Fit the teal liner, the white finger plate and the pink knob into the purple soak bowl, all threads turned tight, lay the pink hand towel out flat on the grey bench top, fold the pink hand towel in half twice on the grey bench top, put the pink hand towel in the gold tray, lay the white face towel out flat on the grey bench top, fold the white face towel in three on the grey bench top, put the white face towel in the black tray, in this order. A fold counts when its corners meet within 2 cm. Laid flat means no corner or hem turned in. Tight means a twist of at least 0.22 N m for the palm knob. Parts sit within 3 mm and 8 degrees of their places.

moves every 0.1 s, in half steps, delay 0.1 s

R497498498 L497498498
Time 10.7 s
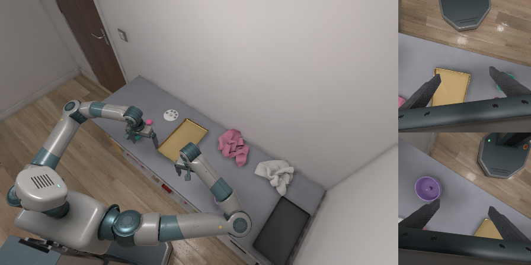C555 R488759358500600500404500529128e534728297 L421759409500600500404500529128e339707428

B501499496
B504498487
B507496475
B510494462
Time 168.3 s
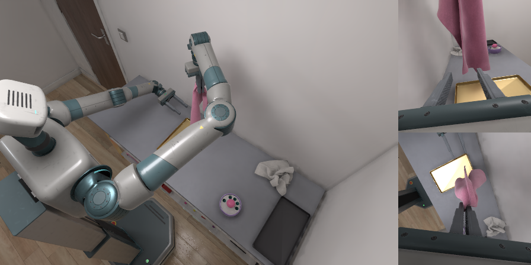C555 R500689443500600500594499534006e515639360 L472771482577526441439500421065e381712457

hold
L506498485502498501500e465516508
L516502477502494501500
L527508465502492504500
L536512462504488505500
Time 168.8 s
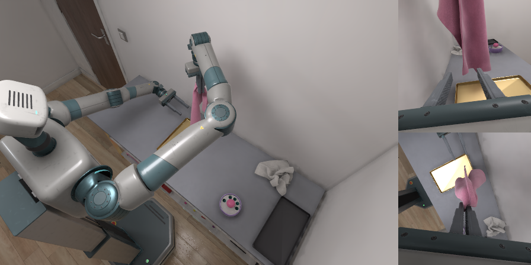C555 R501689443500600500594500534006e515639360 L475772480578527443441500419065e372716459

L546512459504486505500
L548516458504484505500
L550516457504486505500
L546514459505486506504
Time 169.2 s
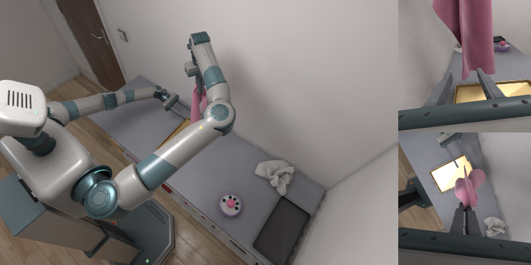C555 R500688443501600500594499534006e515639360 L483775473581531450448500415065e366721458

L537510467504488505500
L527508475
L515504486502496501497
L506500492
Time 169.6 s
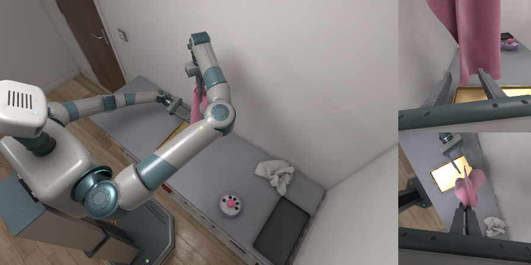C555 R500688443501600500594499534006e515639360 L489777469583534455452500412065e365723457

hold
L498496499500498500500
hold
hold
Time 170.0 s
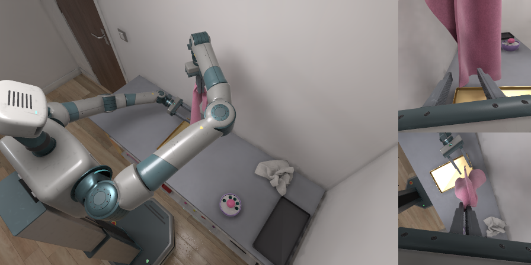C555 R500689443500600500594500534006e515639360 L489777469583534456453500412066e365723457

hold
hold
hold
L497498498
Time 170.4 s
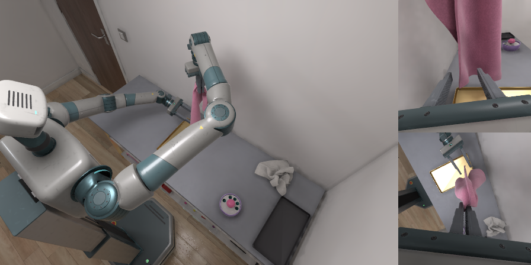C555 R500689443500600500594499534006e515639360 L489777469583534456453500412066e364723457

hold
hold
hold
hold
